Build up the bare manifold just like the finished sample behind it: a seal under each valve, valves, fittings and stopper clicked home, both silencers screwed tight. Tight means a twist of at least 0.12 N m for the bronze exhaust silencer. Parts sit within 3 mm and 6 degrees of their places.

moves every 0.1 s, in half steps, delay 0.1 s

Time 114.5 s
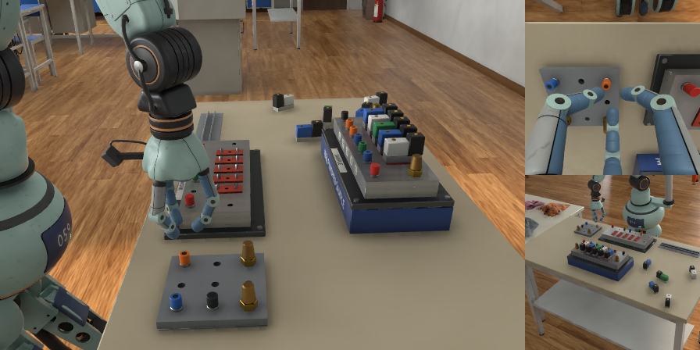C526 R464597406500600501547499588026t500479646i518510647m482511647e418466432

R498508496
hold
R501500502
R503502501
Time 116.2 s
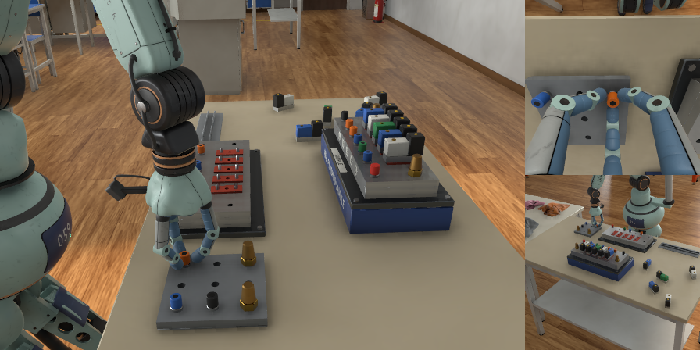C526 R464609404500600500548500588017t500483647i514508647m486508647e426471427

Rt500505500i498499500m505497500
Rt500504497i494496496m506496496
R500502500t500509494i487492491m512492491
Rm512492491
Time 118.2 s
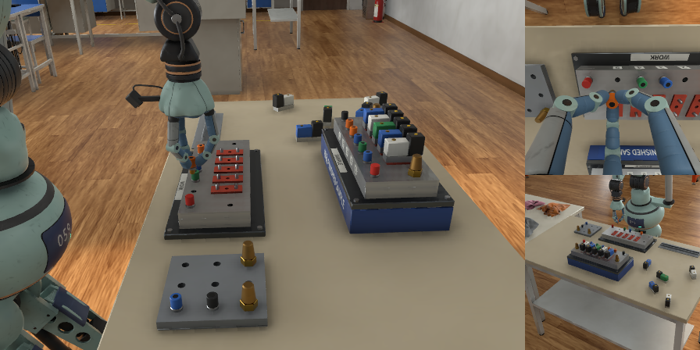C526 R462588453500600499548501588010t500487646i511506646m489507646e406460447

R497506609
R497514603
R497526588
R497534566
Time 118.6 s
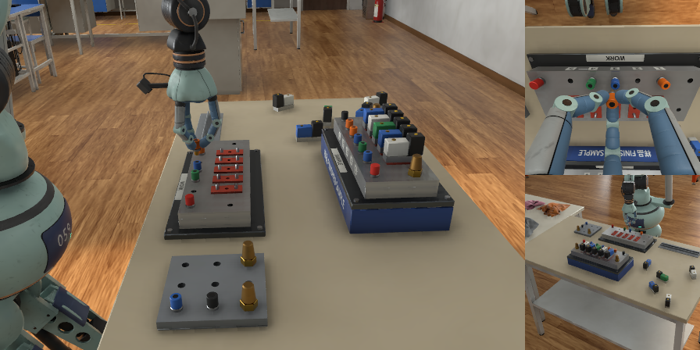C526 R461590476500600499548501588010t500487646i511506646m489507646e409461453

R499540535
R501534513
hold
hold
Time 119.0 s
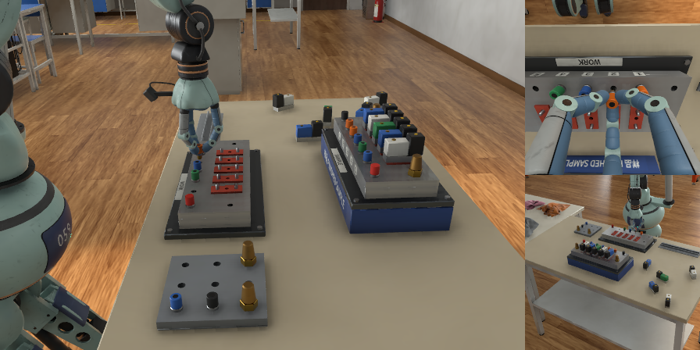C526 R461597485499600499548501588010t500487646i511506646m489507646e416465459

hold
R499504503
R499508503
R499510503
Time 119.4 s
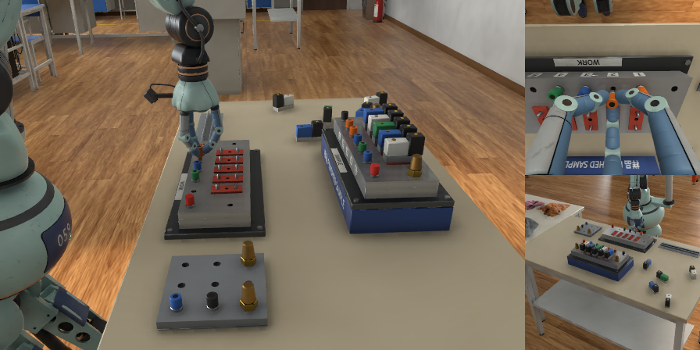C526 R461598485500600500548500588010t500487646i511506646m489507646e416465459

R500510500
R500512500
R500514500
R500514500
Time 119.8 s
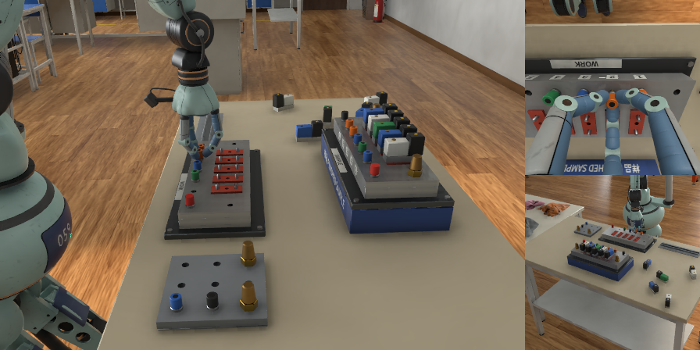C526 R461600485500600500548500588010t500487646i511506646m489507646e418466460

R500514500
R500510500
hold
R500502500
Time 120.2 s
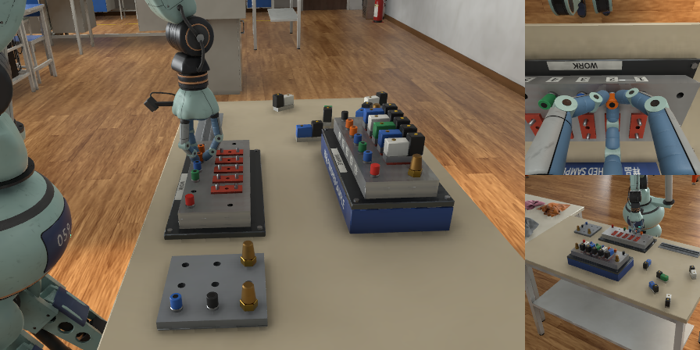C526 R460602485500600500548500588010t500487645i511506645m489507646e419467460

R500496500
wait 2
Rt500509496i487494493m512493493
Rt500503499i495498498m504498498
R502494499t500499500i501500500m499501500
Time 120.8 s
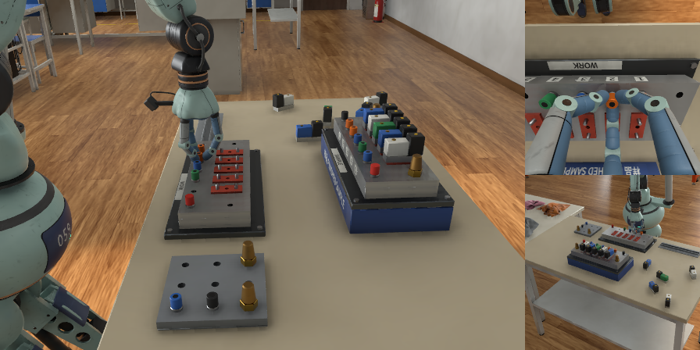C526 R460602485500600500548500588010t500486646i511506646m489507646e419467460

R501486497t500497500i503501500m497502500
R504472488t500495499i504502499m496502499
R504462472m496502500
R509470442500496500500t500498500
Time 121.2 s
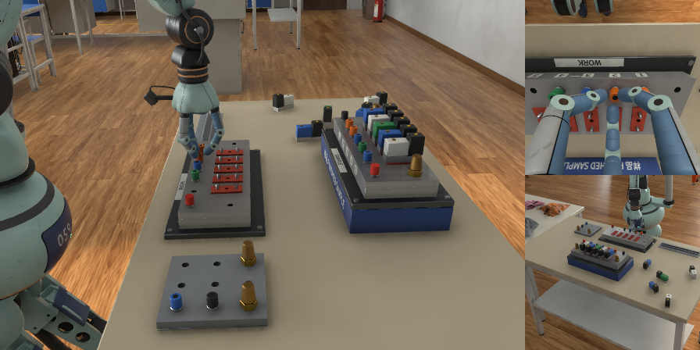C526 R461597484500600500548500588018t500482646i515508646m486509646e417465459

R513480417500492500500t500499501i502502501m497501501
R516490401498488501500t500499501i502502501
R515496399498486501500
R516498396498484501500t500499500m499501500
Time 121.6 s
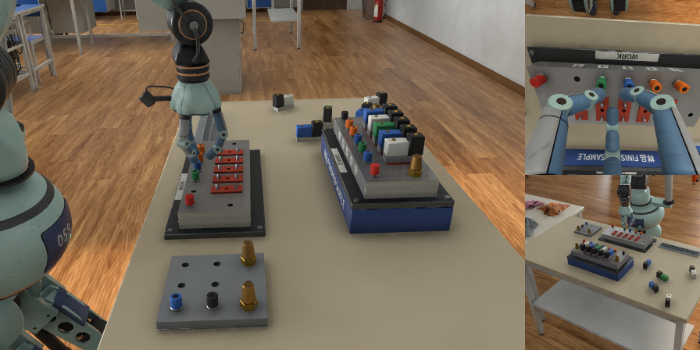C526 R464593465500600500542500591023t500480646i517510646m483510646e412463452

R516500396498482501500
R516502396498482501500
R516502396497484499500
R517500398497484499500
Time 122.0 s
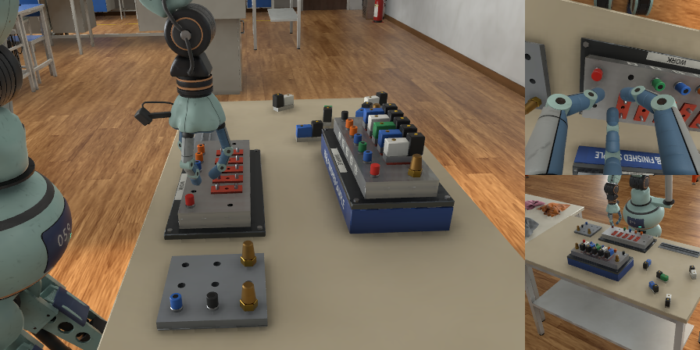C526 R467593442499600501530499596025t500480646i518510646m482511646e413463445

R516500396497482499500
R517502394498482501500
R515502394498484501500
R516502396498484501500
